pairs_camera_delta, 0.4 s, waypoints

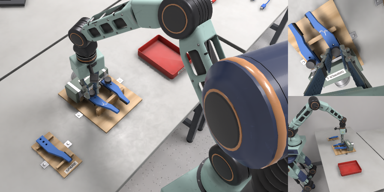R -190 -18 1132, -5 59 81, -81 45 -38, 24. Base. Camera 1845, 5 -59 -81

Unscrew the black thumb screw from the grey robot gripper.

position x=+1 y=+0 z=+0 rotation rx=+2.8 ry=-28.3 rz=-39.3 grip=-9
